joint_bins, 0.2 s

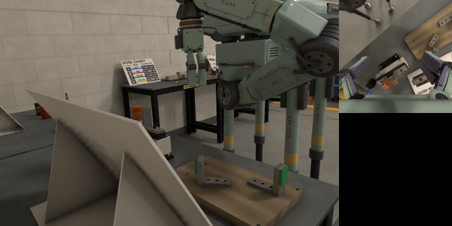R joints -73 109 38 127 39 114 140, 448 11 225, 0 0 -100, 57 82 0, 120. Torso joints 591. Base. Camera 934 523 315, -59 -77 -24, -78 62 -7

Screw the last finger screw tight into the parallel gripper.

done
